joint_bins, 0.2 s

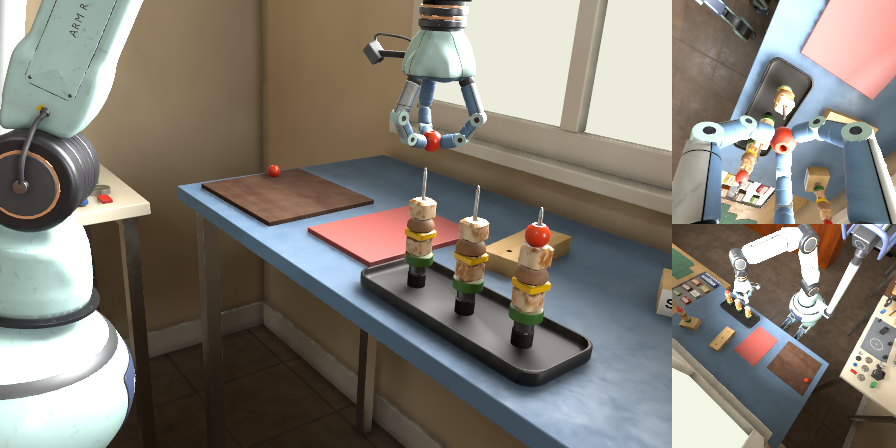R joints 19 8 88 4 74 -29, 436 -137 216, 0 1 -100, 99 16 0, 22, tips 0 -20 132, 16 8 132, -16 9 131. Torso joints 190. Base. Camera -32 -816 405, 41 84 -35, 90 -43 3

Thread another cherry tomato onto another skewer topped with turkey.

145 143 107 130 135 111 12 128 128 128 128 128 128 128 128 128 128 128 128 128
